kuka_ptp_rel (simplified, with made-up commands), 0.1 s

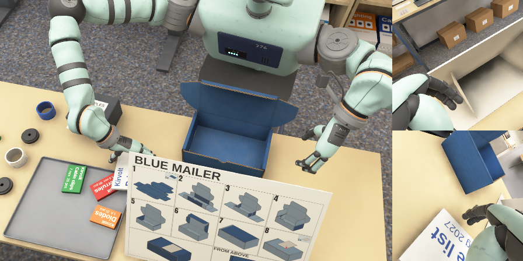R joints 120 77 -116 100 -46 55 68, 537 -211 800, 18 3 -98, -30 95 -2, 81, tips 13 -21 97, 18 100 98, 4 100 99. L joints 92 85 -31 118 136 -110 110, 487 200 1034, -18 -39 -90, -97 -8 23, 47, tips 13 -9 104, 17 -69 106, 3 -69 105. Torso joints 106. Base. Camera 938 103 1717, -52 -17 -84, -33 94 2

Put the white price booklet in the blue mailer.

R: PTP_REL {A1 -0.26, A2 -0.21, A3 0.07, A4 -0.24, A5 0.09, A6 -0.10, A7 -0.14}
L: GRIP(47.2)
